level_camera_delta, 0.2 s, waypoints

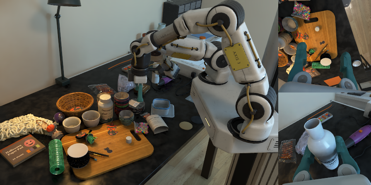R 125 658 1369, -35 35 87, 93 0 38, 40. L 22 540 892, 0 100 0, 8 0 -100, 72. Camera 1598, 2 52 86, 100 -4 0

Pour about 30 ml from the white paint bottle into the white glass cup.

R446423449501500501490 L500500500500500500500
